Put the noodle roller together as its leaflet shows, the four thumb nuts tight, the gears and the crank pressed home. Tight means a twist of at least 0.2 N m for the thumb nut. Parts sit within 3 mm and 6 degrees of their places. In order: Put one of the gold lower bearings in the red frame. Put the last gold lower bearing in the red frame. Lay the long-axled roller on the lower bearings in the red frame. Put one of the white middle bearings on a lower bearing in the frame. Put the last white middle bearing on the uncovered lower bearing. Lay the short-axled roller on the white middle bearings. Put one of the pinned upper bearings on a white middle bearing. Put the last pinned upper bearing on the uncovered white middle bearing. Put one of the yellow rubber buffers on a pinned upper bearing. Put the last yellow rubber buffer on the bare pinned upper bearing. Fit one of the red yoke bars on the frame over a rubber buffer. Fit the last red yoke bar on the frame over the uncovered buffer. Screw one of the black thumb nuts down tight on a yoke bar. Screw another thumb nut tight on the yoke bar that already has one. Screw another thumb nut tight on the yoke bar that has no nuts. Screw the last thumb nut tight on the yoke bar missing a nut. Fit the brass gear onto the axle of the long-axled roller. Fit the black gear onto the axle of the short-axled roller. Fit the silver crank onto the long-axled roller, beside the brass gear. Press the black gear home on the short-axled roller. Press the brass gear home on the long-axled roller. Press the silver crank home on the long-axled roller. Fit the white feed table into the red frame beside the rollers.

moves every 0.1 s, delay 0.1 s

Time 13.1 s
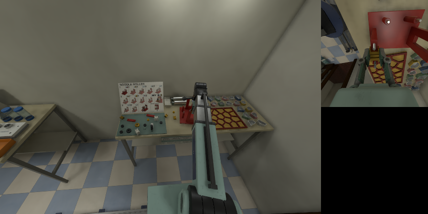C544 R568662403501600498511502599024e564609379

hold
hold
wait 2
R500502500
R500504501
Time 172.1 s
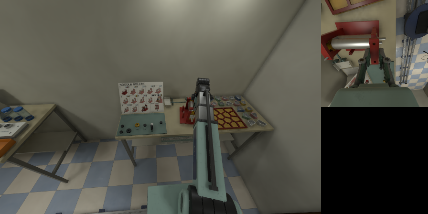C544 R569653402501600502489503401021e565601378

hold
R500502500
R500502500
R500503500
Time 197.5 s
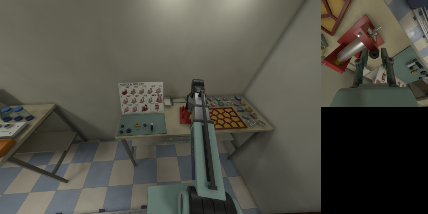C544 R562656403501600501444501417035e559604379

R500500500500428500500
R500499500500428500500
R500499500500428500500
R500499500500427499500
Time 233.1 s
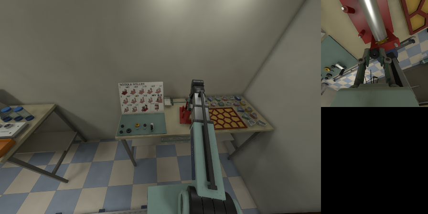C544 R562657404499600501582501442026e558605380

R500500500500570500500
R500500500500572500500
R500500500500573500500
R500500500500573500500
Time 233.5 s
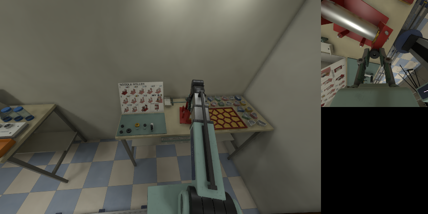C544 R562657404500600501530501405026e558605380

R500500500500574500500
R500500500500573500500
R500500501500573500500
R500500500500573500500
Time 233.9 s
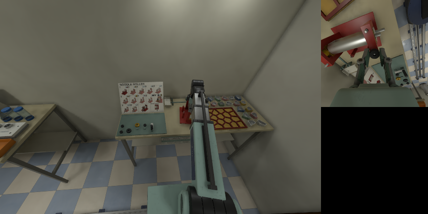C544 R562657404501600501455501411026e558605380

R500500500500573500500
R500500500500573500500
R500500500500574500500
R500500500500574500500
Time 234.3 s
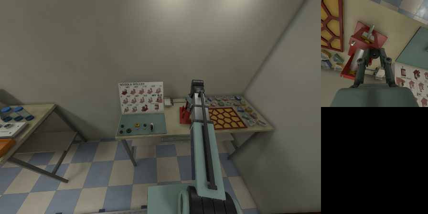C544 R561658404501600500405501468026e558605380

R500500500500573500500
R500500500501573500500
R500500499501573500500
R500500499500573500500
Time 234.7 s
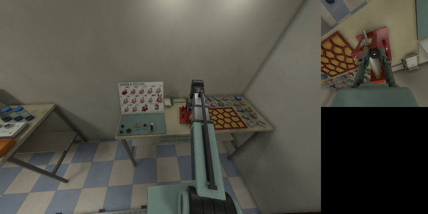C544 R561658404501600499410501544025e558605380

R500500499500574500500
R500500500500574500500
R500500500500573500500
R500500500500573500500
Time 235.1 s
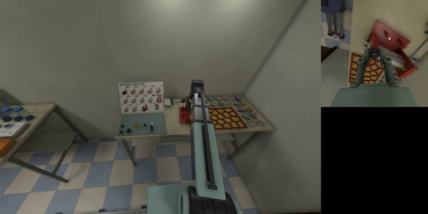C544 R562658404501600499467501594026e558605379

R500500499500573500500
R500500499500573500500
R500500499501573500500
R500500499500574500500
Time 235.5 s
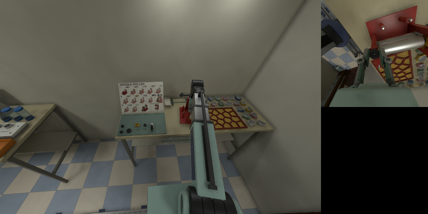C544 R562658404500600499542501591026e558605380

R500500499500574500500
R500500499500567500500
R500500499500557500500
R500500500500541500500
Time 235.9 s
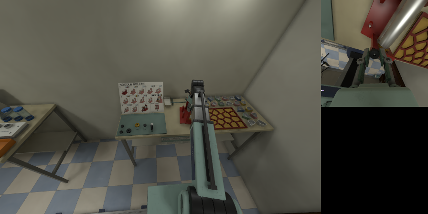C544 R562658404499600500595501530026e558605379

R500500500500524500500
hold
R500500500500505500500
hold
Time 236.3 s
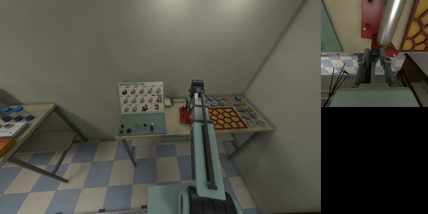C544 R562658404499600500599501511025e558605380

hold
hold
hold
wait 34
R500500500500501500515
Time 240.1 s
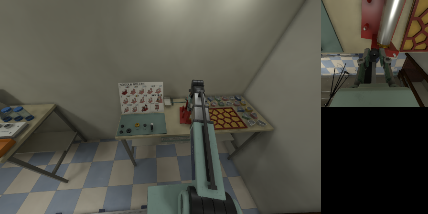C544 R562658404499600500600501510025e558605380

R500500500500501500513
hold
hold
hold
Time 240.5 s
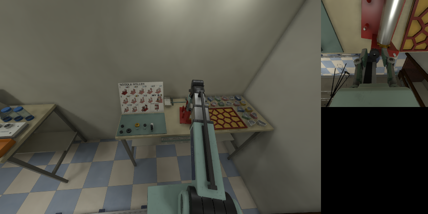C544 R562658404499600500600501509038e558605380

hold
R500500500500479500500
R501500500500458500500
R501499500500440500500
R500499500500433500500
R500499500500431500500
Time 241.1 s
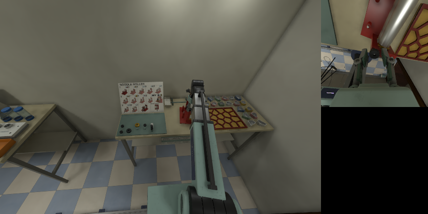C544 R562658404499600499591501540038e558605380

R499499500500430500500
R500499500500430500500
R500499500500430500500
R500499500500430500500
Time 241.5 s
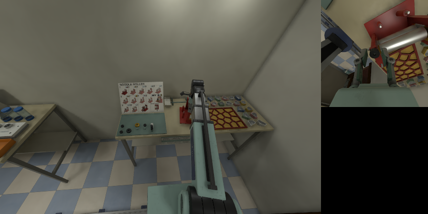C544 R562657404500600499540501592038e558605379

R500499500500430500500
R500499500500430500500
R500499500500430500500
R500499500500430500500
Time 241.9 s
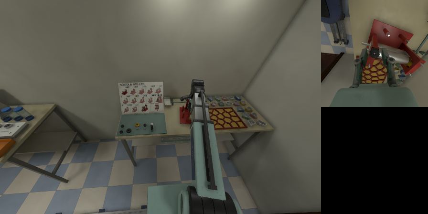C544 R562657404500600499466501594038e559604379

R500499500500430500500
R500499500500430500500
R500499500500430499500
R500499500500430499500
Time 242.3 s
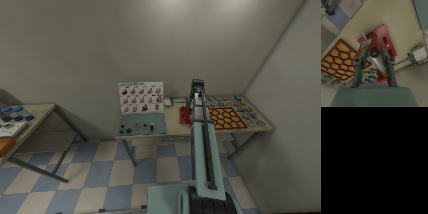C544 R561657404501600500407501537038e559604379

R500499500500430499500
R500499500500430500500
R500498500499430500500
R500498500500430500500
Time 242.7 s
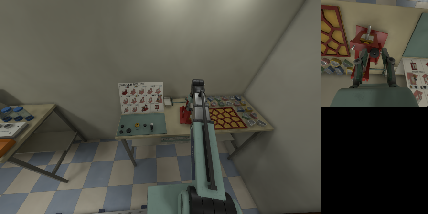C544 R561656404501600501407501464038e559604379

R500498500500433500500
R500495499500451500500
R499492499500471500500
R494488499500485500500
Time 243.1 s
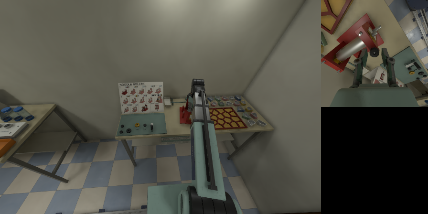C544 R562656403501600501445501417038e559603379

R487487499500490500500
R473490497500486500500
R461494496500481500504
R451498495500477500500
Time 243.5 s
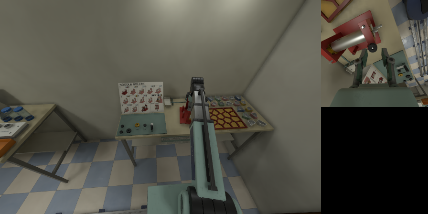C544 R558652403500600501459501409038e556600379

R446500494500475500500
R444500494500474500500
R444501494500474500500
R443504493500474500500
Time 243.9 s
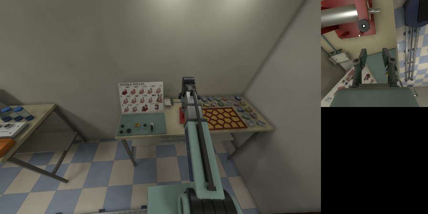C544 R543651401501600501483501401042e543600377

R442509493500474500500
R441513493500473500503
R440516493500473501500
R440516494500473501500
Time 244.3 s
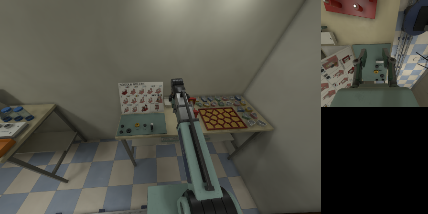C544 R523654399501600502515501401042e524603375

R440514494500474501500
R441514494500474500495
R442517494500474500500
R444521494500474500500
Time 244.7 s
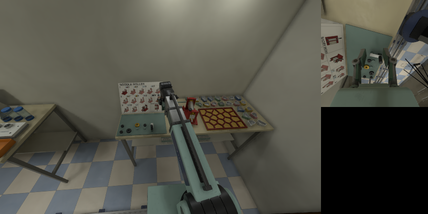C544 R506658397500600502539501408045e512605374

R445525494500474501500
R446528494500474501500
R445529494499474501500
R445528494500473500500
